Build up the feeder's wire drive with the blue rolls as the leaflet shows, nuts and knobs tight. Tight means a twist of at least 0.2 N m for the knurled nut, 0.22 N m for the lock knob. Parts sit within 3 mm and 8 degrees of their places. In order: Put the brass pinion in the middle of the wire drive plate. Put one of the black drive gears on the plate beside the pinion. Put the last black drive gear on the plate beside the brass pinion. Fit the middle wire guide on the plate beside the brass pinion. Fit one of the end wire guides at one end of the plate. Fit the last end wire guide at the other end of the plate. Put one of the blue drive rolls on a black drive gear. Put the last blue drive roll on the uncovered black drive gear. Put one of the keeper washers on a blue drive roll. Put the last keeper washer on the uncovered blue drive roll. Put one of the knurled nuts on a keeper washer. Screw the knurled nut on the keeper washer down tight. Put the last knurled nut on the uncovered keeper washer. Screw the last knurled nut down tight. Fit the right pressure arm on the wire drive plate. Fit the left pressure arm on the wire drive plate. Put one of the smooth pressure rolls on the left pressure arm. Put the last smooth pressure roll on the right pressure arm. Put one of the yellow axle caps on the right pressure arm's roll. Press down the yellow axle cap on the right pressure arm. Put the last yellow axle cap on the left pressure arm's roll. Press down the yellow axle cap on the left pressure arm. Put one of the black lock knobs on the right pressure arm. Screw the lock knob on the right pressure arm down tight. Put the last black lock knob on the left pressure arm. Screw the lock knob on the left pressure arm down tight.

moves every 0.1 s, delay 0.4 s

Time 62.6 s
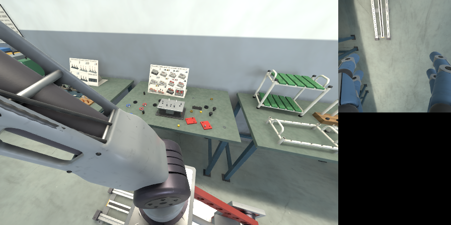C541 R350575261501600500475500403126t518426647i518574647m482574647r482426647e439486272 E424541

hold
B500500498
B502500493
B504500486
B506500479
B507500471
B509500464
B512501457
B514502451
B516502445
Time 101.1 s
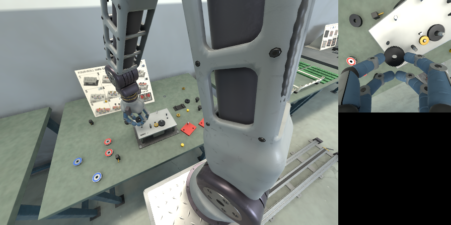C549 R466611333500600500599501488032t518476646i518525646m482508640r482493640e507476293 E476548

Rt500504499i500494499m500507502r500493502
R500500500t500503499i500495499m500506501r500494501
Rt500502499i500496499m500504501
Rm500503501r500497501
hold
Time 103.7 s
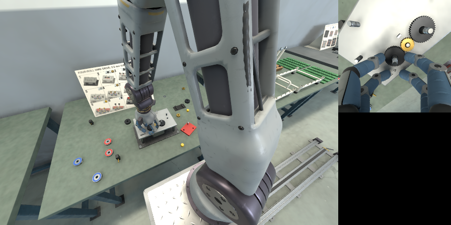C549 R474626333500600500594500465033t518476647i518525647m482516644r482484644e503480301 E476548

Rt500501500i500499500m500499500r500501500
Rt500499500i500500501
Ri500501500
R500501500500500500500t500499500m500500499r500500499
Rt500499500i500502500m500501500r500499500
Rt500497500i500504500m500503500r500497500
Rt500494500i500506501m500507501r500492501
Ri500507501m500508501r500492501
Rt500496500i500507501r500493501
Rt500500499i500507501m500504501
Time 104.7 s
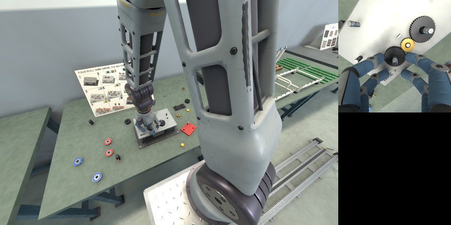C549 R474627333500600500594500465036t518474647i518527646m482520645r482481645e503480301 E476548

Rt500501500i500507501m500503501
R501500499t500502500m500503501
R501499499r500499500
R500497500
R500491500i500499500
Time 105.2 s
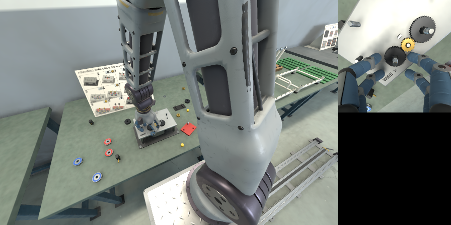C549 R474627333500600500594500465047t518469646i518532646m482528646r482471646e503480301 E476548

R498482500500499500500i500496500
R490471503500495500500i500494499m500500499
R478463507500487500500
R460466512500473500500i500496500
R445475516500460499500i500498500
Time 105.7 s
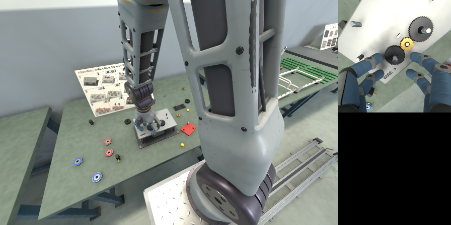C549 R474624333500600500594500465050t518470647i518536647m482530647r482470646e504479300 E476548

R434488519500451499500
R432497520500449500500
R431506521500448500500
R432510521500449501500
R432514520500449501500
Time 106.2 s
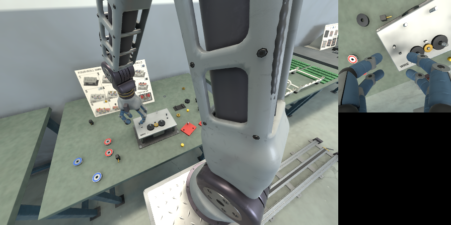C549 R456609338501600500600499507044t518470647i518530646m482530646r482470646e505477294 E476548

R433516519500449501500
R433520519501448500500
R435522519501449501500
R436525520500450501500
R439527519500454501500
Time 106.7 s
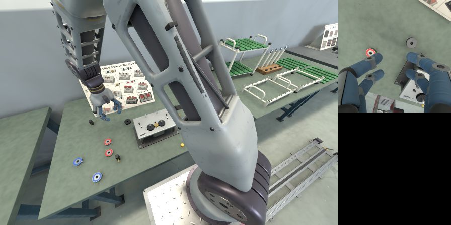C549 R425612347501600500564500577044t518470647i518530646m482530646r482470646e484490304 E476548

R447529516501466501500
R459528512501479501500
R474524508500490501500
R487520504500496501500
R496511502
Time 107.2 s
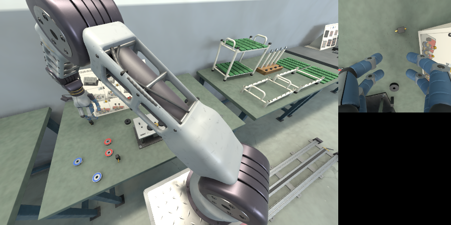C549 R390625358501600500477501597044t518470647i518530646m482530646r482470646e462514313 E476548

hold
R501500500
hold
hold
R500501500t500503500i500497500m500498500r500503500
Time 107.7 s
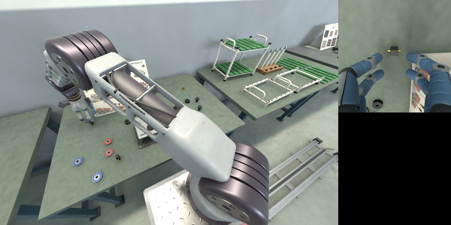C549 R381635361500600500464500593044t518470647i518530646m482530646r482470646e453531316 E476548

R500503500500501500500t500505500i500495500m500496500r500505500
R500506500t500505500
R500509500t500504500i500495500m500496500r500504500
R500511500m500496500r500503500
R500512500t500502500m500498500r500503500
R500511500t500508498i500489497m500490498r500511497
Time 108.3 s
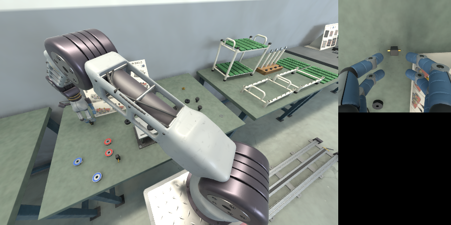C549 R381635361499600500464500593039t518473647i518528646m482529646r482473646e453530316 E476548

R500509500t501500500i500500501m500499500r500500501
R500506500t500498501i500502501m500500501r500498501
R500504500t500496501
hold
hold
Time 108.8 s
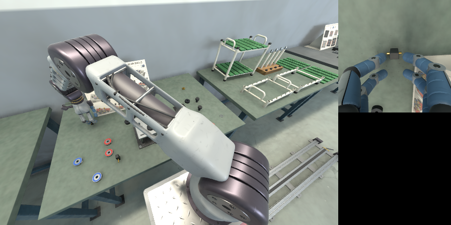C549 R381640361500600500465500594026t518479646i518521646m482523646r482479646e452533317 E476548

hold
Rt500502500i500498500m500498500r500502500
Rt500505500i500495500m500495500r500505500
R499500501t500505500i500495500m500495500r500505500
Rt500505500i500495500m500495500r500505500
Rt500502500i500498500m500498500r500502500
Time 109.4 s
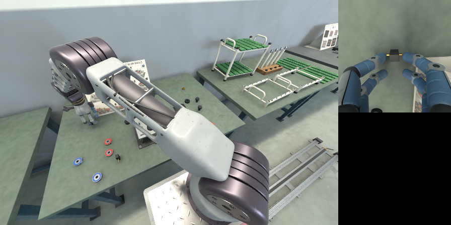C549 R381642361500600500465500594029t519477647i518523647m482523647r482478647e452534317 E476548

Rt500508497i500488496m500488496r500512496
R501499500t500501500i500498500m500499500r500501500
R501496500t500503499i500495498m500496499r500504499
R501491499t500510496i500485494m500489496r500511496
R503486499t500517492i500476488m500479489r500521489
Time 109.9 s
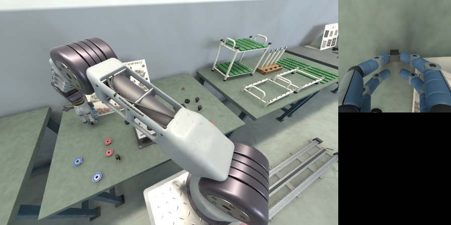C549 R380642361499600500465500594017t519484647i518517647m482517647r482484647e452535317 E476548

R513481497500502500500t500516493i500478490m500484492r500517492
R525478496500506500500t500514495i500480492m500489495r500511495
R541476492500514500500t500513495i500482493m500491496r500509496
R551476490500522500500t500512495i500483493m500492496r500508496
R559475489500528500500t500510496i500485494m500494498r500506498
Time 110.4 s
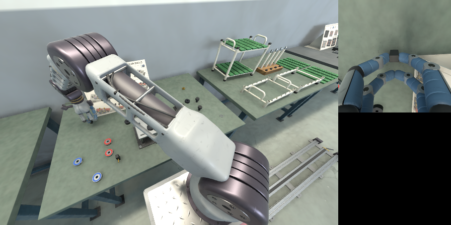C549 R382638360499600500465500594012t519486646i518514646m482506643r482495643e453532317 E476548

R561477489499530499500t500508497i500487495m500497499r500503499
R563479488499531499500t500507497i500489496m500498499r500502499
R563481488499531499500t500507498i500491497m500499500r500501500
R564483488500531500500t500506498i500492497m500501500r500499500
R563484488500531500500i500493497
